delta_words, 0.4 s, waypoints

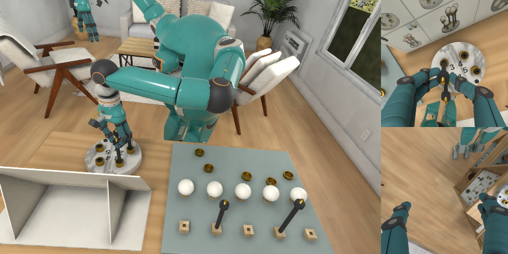R -425 321 1015, 0 100 0, 65 0 -76, 126, tips 0 -75 146, 12 74 147, -12 74 147. L -196 503 536, 1 100 -2, -90 2 44, 15, tips 0 16 144, 12 -16 146, -12 -16 146. Base. Camera 646, 6 62 78, 100 -10 0

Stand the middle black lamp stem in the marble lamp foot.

R right 0m500500500 L right 1 up 13 open 8t500505500i500495500m500495500 B500500500
